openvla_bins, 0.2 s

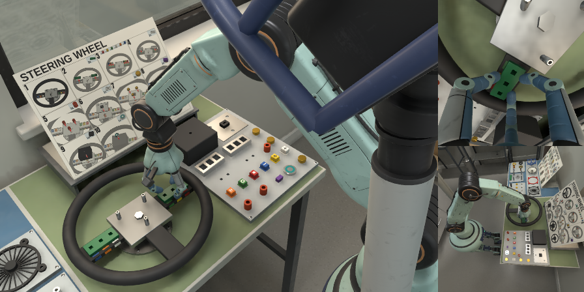R -127 107 1025, 5 74 67, -69 -46 56, 36, tips 0 -30 147, 21 13 145, -20 13 145. Base. Camera 823, -5 -73 -68

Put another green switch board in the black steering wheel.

128 129 129 128 128 128 37 128 128 128 128 128 128 128 128 128 128 128 128
